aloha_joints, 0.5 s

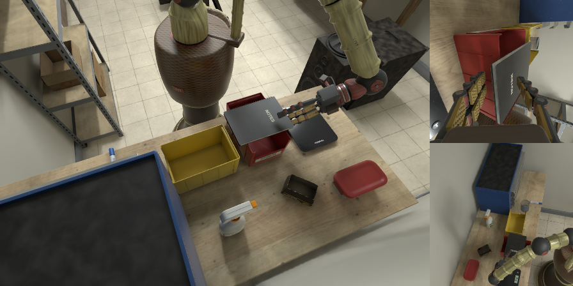R joints -80 52 15 68 -36 95 56, 283 515 138, 47 -73 -50, 36 -36 86, 61. Torso joints 330. Camera 830 490 807, -45 -21 -87, -41 91 -1
[-1.403, 0.914, 0.256, 1.193, -0.631, 1.660, 0.970, 0.46, 0.330]

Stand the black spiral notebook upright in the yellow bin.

[-1.401, 0.911, 0.266, 1.204, -0.641, 1.651, 0.985, 0.16, 0.330]
